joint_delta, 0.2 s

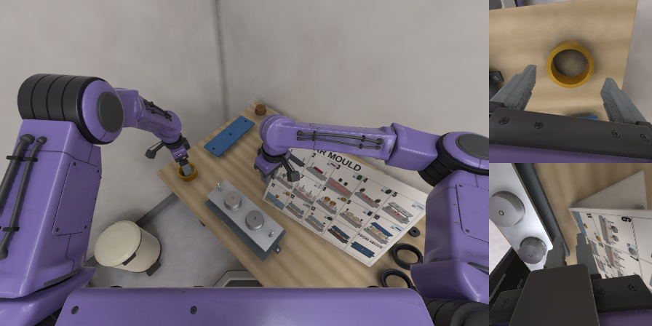R joints 92 35 82 110 -60 -99 65, 441 -79 983, 0 0 -100, 64 -77 0, 20. L joints 118 -2 -3 81 18 -44 -51, 568 250 885, 0 0 -100, 85 52 0, 94. Torso joints 812. Base. Head 0 55. Camera 123 0 1517, 57 0 -82, 0 -100 0

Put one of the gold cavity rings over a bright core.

R500499500499500500500500 L464500500477496515497500 B500500500
